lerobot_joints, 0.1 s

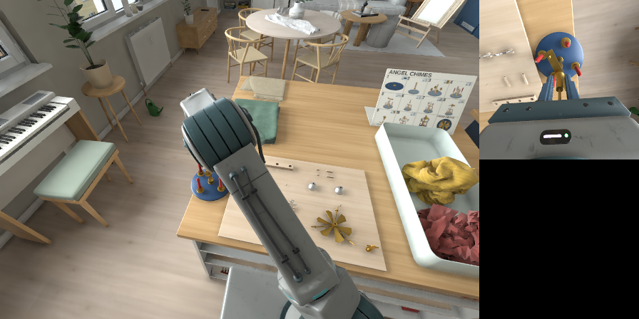R joints -55 48 -26 79 23 58 31, 529 383 175, 0 0 -100, 11 99 0, 22. Torso joints 613. Base. Head 10 48. Camera 1 164 783, 66 12 -74, 17 -99 0
{"j1.pos": -54.9, "j2.pos": 47.7, "j3.pos": -26.0, "j4.pos": 79.4, "j5.pos": 22.5, "j6.pos": 58.1, "j7.pos": 30.8, "grip.pos": 20, "t1.pos": 613.5, "forward.pos": 0.0, "left.pos": 0.0, "turn_left.pos": 0.0, "pan.pos": 9.9, "tilt.pos": 48.1}

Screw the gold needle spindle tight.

{"j1.pos": -51.8, "j2.pos": 46.7, "j3.pos": -20.5, "j4.pos": 79.4, "j5.pos": 17.6, "j6.pos": 57.3, "j7.pos": 6.1, "grip.pos": 20, "t1.pos": 612.5, "forward.pos": 0.0, "left.pos": 0.0, "turn_left.pos": 0.0, "pan.pos": 9.9, "tilt.pos": 48.0}
